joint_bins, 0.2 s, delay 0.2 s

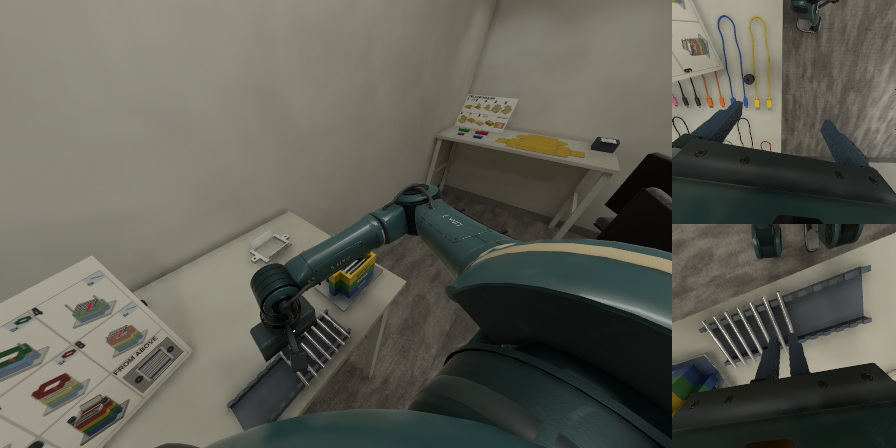R joints 74 36 -98 121 -110 82 -98, 330 -103 81, -1 -1 -100, -9 100 -1, 13. L joints 91 138 -85 140 -86 94 -88, 131 459 227, 0 0 -100, -100 0 0, 110. Torso joints 440. Base. Head -36 37. Camera 100 -51 581, 64 -47 -61, -59 -81 0

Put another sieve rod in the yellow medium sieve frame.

126 127 126 127 126 126 126 31 128 128 128 128 128 128 128 255 128 128 128 128 128 128
